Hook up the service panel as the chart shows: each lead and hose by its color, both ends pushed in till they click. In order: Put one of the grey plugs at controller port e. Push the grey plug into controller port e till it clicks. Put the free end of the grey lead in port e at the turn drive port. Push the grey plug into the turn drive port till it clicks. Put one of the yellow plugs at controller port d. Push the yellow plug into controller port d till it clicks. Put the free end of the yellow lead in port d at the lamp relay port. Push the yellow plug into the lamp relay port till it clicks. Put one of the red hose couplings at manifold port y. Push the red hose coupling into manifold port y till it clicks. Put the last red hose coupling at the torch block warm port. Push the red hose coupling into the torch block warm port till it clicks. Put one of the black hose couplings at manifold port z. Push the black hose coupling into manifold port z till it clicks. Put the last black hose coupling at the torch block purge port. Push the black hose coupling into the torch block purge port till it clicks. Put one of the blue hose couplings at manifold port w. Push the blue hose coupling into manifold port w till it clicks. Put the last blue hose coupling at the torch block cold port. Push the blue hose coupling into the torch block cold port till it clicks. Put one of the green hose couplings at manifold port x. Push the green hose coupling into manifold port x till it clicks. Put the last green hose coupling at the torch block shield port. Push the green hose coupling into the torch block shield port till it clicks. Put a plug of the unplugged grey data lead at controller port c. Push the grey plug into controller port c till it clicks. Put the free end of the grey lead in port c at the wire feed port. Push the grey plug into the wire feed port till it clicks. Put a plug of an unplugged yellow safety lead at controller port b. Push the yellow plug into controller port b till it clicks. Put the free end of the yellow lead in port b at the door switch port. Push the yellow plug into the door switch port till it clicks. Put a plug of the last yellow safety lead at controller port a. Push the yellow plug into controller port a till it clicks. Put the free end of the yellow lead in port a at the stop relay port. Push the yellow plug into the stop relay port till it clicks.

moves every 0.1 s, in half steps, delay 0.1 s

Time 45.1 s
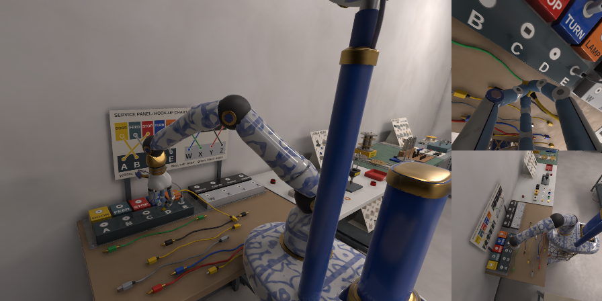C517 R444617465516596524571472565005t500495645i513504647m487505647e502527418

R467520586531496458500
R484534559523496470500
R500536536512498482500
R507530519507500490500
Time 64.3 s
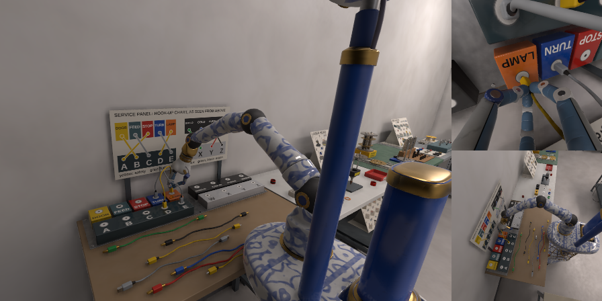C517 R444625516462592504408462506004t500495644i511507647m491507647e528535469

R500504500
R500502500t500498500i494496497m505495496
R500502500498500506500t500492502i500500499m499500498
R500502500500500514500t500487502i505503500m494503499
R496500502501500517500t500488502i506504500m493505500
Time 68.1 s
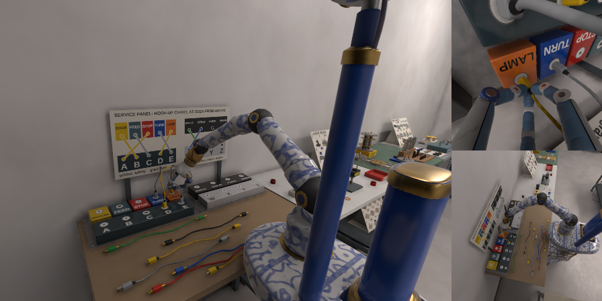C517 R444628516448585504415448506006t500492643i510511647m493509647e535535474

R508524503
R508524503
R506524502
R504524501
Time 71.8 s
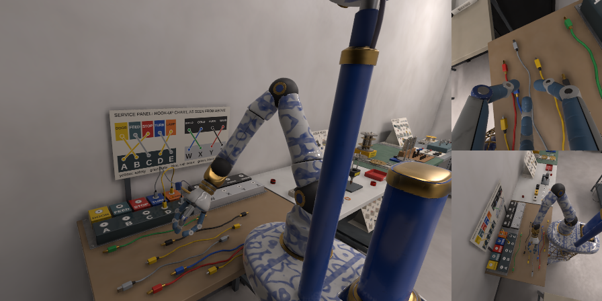C517 R470622416450572452515562577027t500478647i518511646m482511646e545512457

R502542415461530476500
R500536442472522481500
R499528466483514486500
R498514484492506494500
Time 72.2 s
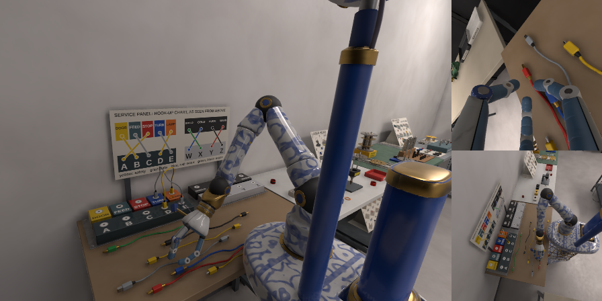C517 R470630400451567444540574554027t500478647i518511646m482511646e536523466

hold
hold
R494504494
R489512488500498500500
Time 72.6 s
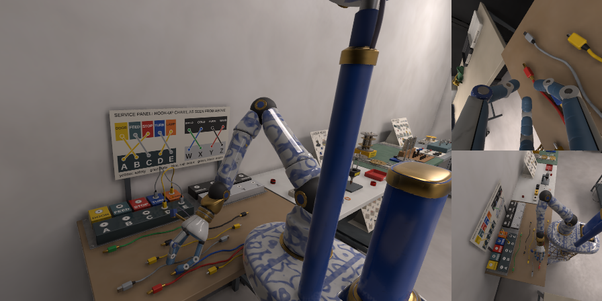C517 R469631398451566443542575551027t500478647i518511646m482511646e534524465

R482522481
R476528474500496500500
R474532471
R479530474501498498500
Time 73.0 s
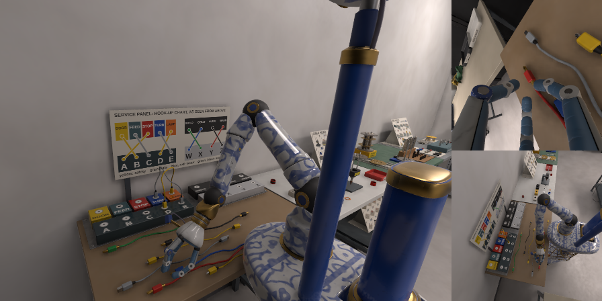C517 R465636393452566442540575552027t500478647i518511646m482511646e524528462

R483524479
R488520485
R491514492
R494508494
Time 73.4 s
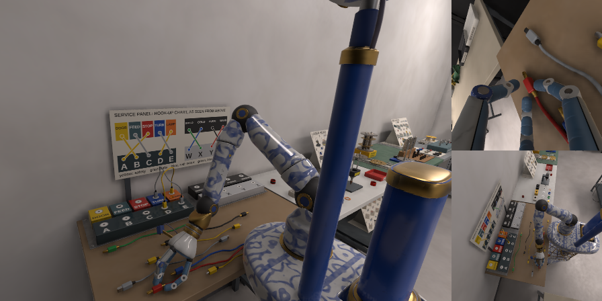C517 R461642389453566442540575552027t500478647i518511646m482511646e518531458

hold
hold
R500502500t500503500i499499501m502499501e499506504
R501504498t500505500i497498501m504498501
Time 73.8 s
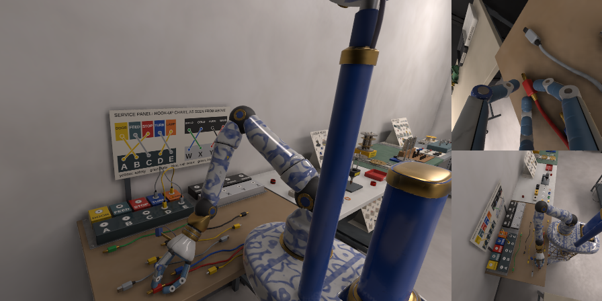C517 R461642389453566442541575552026t500478647i518510646m482510646e517532458

Rt500505500i496499500m504498500
R498504499t500505500i495499500m505498500
Rt500505500i495499500m505498500
R500504500t500505500i500502500m501501500
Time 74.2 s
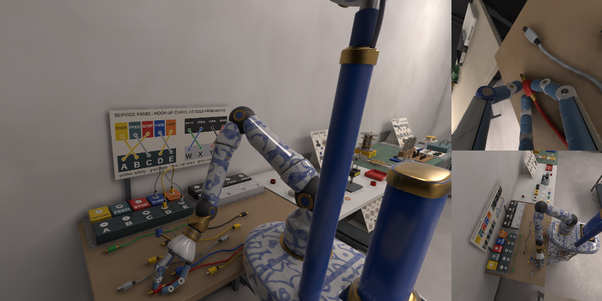C517 R461643389453566442541575553015t500485647i515507647m486506647e517532458

Rt500505500
Ri500503500
Rt500504498i492498498m508498497
Rt500507495i487495495m513494494
Rt500510493i483493491m517492491
Ri484494492
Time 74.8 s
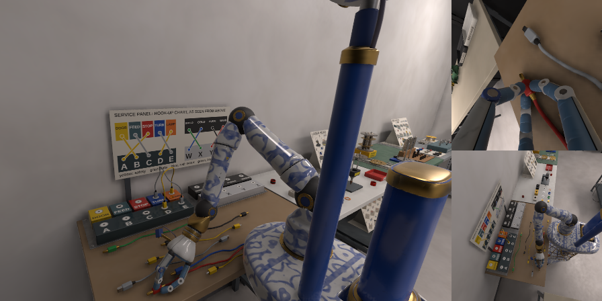C517 R461643389453566442541575552010t500490646i514505646m487504646e517532458

R500498500t500509495m516494492
R502490501501500498500
R502480504502500497500i484494492
R504466515503500492500t500507497i483494491
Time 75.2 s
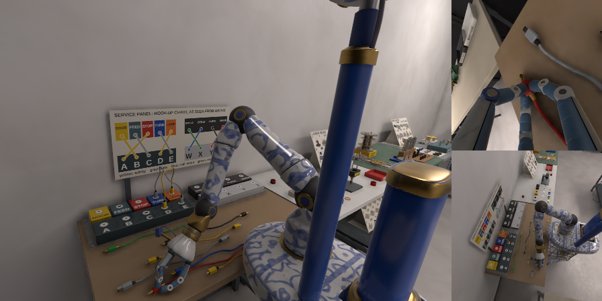C517 R461641389453567443542574553008t500492644i514505646m488505646e518530458

R509458530503500488500t500506497
R513462559507500486500m516494491e608568627
R514466594508500484500e631612645
R515470621507502486500e630606611
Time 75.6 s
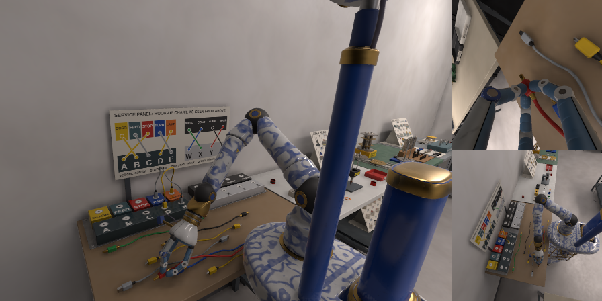C517 R464634402460575447550566556008t500492645i514505646m488505646e539541479

R522476623507500483500
R524480626508500481500
R524482629508500481500
R523484628508500481500i482495491m517494491
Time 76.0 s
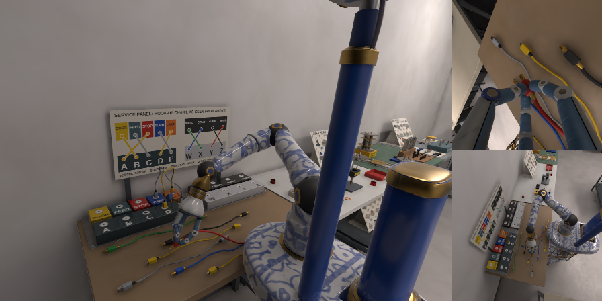C517 R470629430470582452558556559008t500492645i514505646m488505646e559551489

R524484626511500481500
R529486625513502477500
R536486623515502474500t500505498i482496491
R545486619517502471500
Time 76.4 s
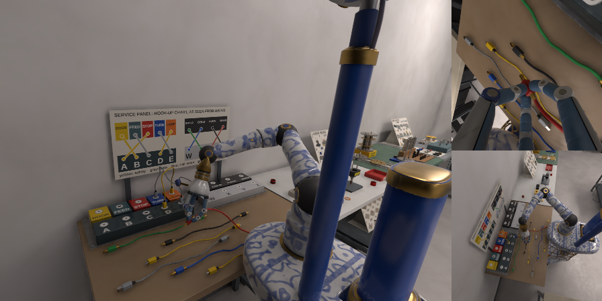C517 R477626458483590460567540562008t500492645i514505646m488505646e565549489

R555488616519504467500m517494491
R560490615522504464500
R562490613523504462500
R563488614524504463500
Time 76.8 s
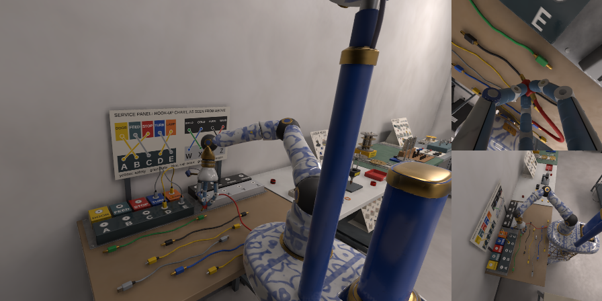C517 R490624483505596473576513564008t500492645i514506646m488505646e564543486

R562490613524504463500m517495491
R562490613524504463500
R562490613526502465500
R563492614527502463500t500504498
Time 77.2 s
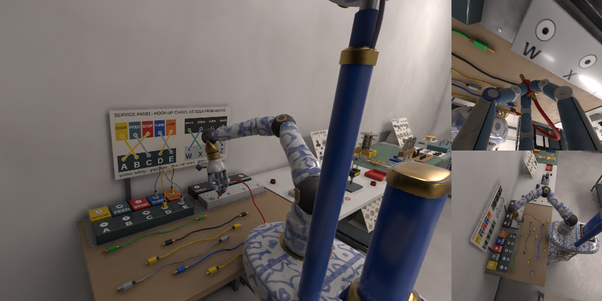C517 R505621508529595489578483561008t500492645i514506646m488505646e558540485

R563492612527504463500i482496490
R560494612528502466500i481496490
R559496607528502468500
R551504589526502472500
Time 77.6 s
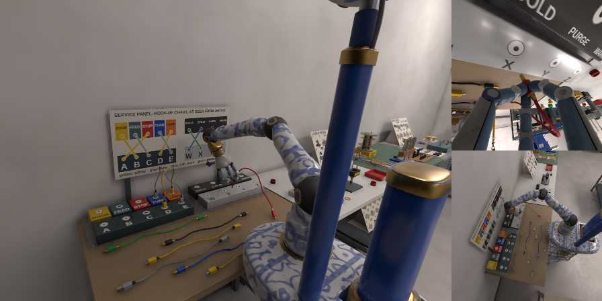C517 R519619533552585504572454552008t500492645i514506646m488505646e551545485

R536514565521500476500
R519520539515498481500
R506520516509498489500
R502512504m518495491
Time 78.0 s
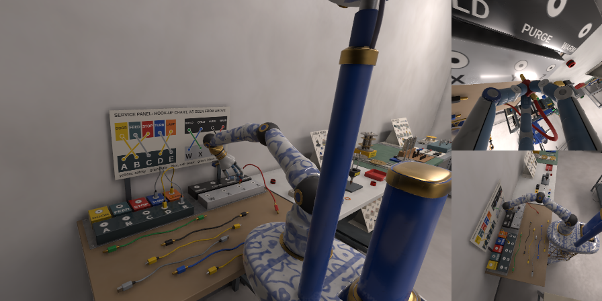C517 R525622542563577512565439546008t500492645i514506646m488505646e546550486

Rt500503499
R500500500501498498500
hold
Rm518495490
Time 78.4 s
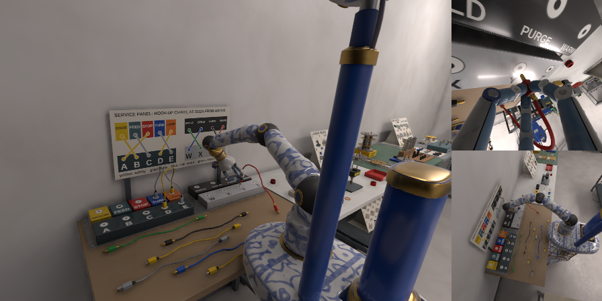C517 R525623542563576514564438545008t500492645i514506646m488505647e545550485

hold
hold
hold
hold
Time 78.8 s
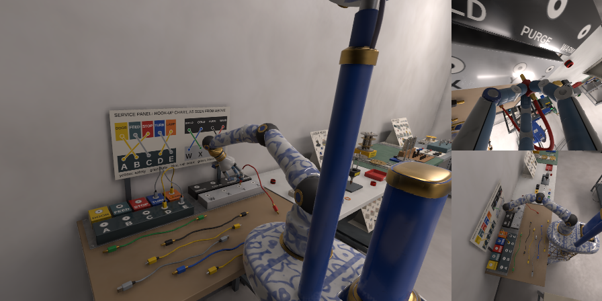C517 R525623542563576514564438546008t500492645i514506646m488505646e545550485

Ri480496490
Rt500503499
hold
R499502502502500501500
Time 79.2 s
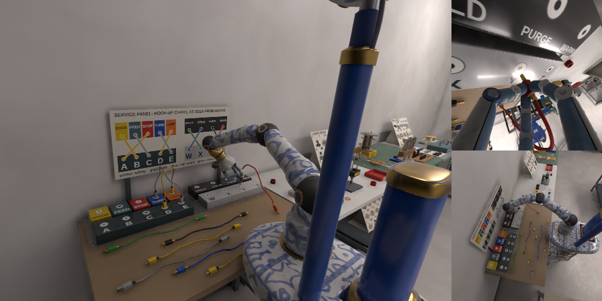C517 R525623542563576514564438546008t500492645i513506646m488505646e546550485

R498510503503500502500m518496490
R499516504505500503500i480496489
R501516503
R500512500
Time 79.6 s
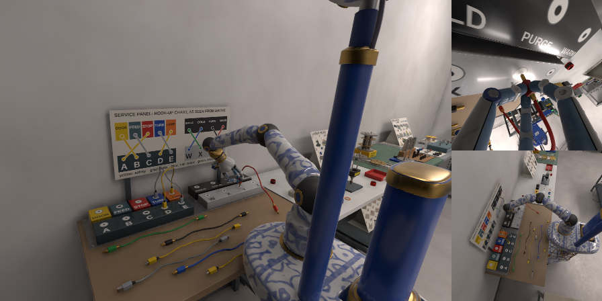C517 R525626543562577516565438544008t500492645i513506646m488506646e546551486

R500512500
R500514500t500502499
R500516500m519495490
R502518501i481494490
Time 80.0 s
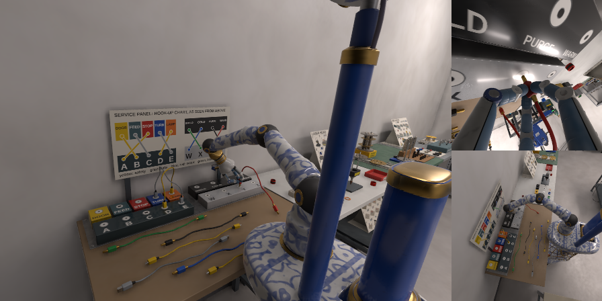C517 R525627543562577516565438543008t500494644i512509646m487507646e545552486

Ri482493490
hold
R503514499
Rt500499500m521495490
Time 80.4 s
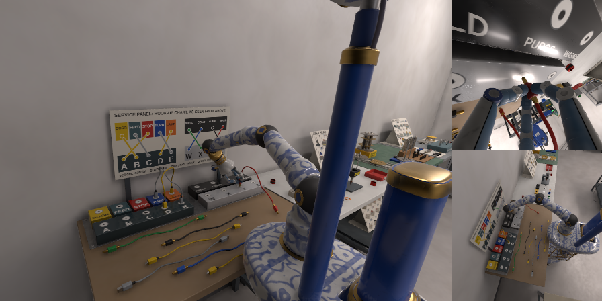C517 R525627543562576517565438543008t500494644i512510645m486508646e545552486

R503512499i483491491
R504508501
R504502501
R503494499
